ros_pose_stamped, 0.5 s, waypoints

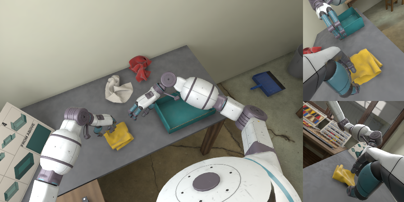R 696 -79 842, -2 47 -88, -3 88 47, 42, tips 21 26 153, 30 89 155, 6 89 154. L 728 115 799, 0 14 -99, -3 99 14, 36, tips 22 -31 153, 30 -86 154, 6 -88 154. Base. Camera 112 144 2007, 46 -24 -85, -51 -86 -4
right_pose: {position: {x: 0.6957, y: -0.0792, z: 0.8425}, orientation: {x: 0.019, y: -0.971, z: -0.240, w: 0.005}}
right_gripper: {position: 0.0422}
right_thumb: {thumb_x: 0.0209, thumb_y: 0.0265, thumb_z: 0.1531}
right_index: {index_x: 0.0297, index_y: 0.0890, index_z: 0.1545}
right_middle: {middle_x: 0.0060, middle_y: 0.0892, middle_z: 0.1543}
left_pose: {position: {x: 0.7281, y: 0.1148, z: 0.7989}, orientation: {x: 0.016, y: -0.997, z: -0.071, w: 0.001}}
left_gripper: {position: 0.0356}
left_thumb: {thumb_x: 0.0215, thumb_y: -0.0309, thumb_z: 0.1530}
left_index: {index_x: 0.0297, index_y: -0.0862, index_z: 0.1545}
left_middle: {middle_x: 0.0057, middle_y: -0.0875, middle_z: 0.1543}
base: {forward: 0.0000, left: 0.0000, turn_left: 0.000}

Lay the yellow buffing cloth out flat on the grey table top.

right_pose: {position: {x: 0.6959, y: -0.0789, z: 0.8426}, orientation: {x: 0.019, y: -0.971, z: -0.240, w: 0.005}}
right_gripper: {position: 0.0423}
right_thumb: {thumb_x: 0.0210, thumb_y: 0.0262, thumb_z: 0.1532}
right_index: {index_x: 0.0297, index_y: 0.0887, index_z: 0.1544}
right_middle: {middle_x: 0.0060, middle_y: 0.0890, middle_z: 0.1542}
left_pose: {position: {x: 0.7287, y: 0.1033, z: 0.7682}, orientation: {x: 0.000, y: -0.997, z: -0.081, w: 0.002}}
left_gripper: {position: 0.0248}
left_thumb: {thumb_x: 0.0215, thumb_y: -0.0386, thumb_z: 0.1516}
left_index: {index_x: 0.0297, index_y: -0.0797, index_z: 0.1540}
left_middle: {middle_x: 0.0057, middle_y: -0.0833, middle_z: 0.1538}
base: {forward: -0.0001, left: 0.0000, turn_left: 0.000}
